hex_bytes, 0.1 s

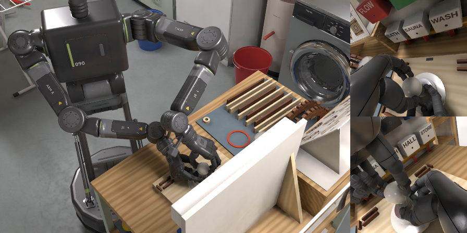R 63 1191 846, 88 45 -15, -17 0 -99, 12, tips 16 29 124, 16 66 125, 7 45 63, -10 43 56, -22 42 50. L 72 1146 843, 0 100 0, -97 -1 23, 38, tips 15 -19 124, 24 -72 125, 6 -72 125, -10 -41 57, -21 -40 52. Base. Camera 2107, -2 72 69, 100 2 0

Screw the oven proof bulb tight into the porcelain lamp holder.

800800800800800800FFF8138027FF8008008008008008008008008008008008008038088027F97FDABCC1D8008008008008008008008008008017F47F1800800800800800800
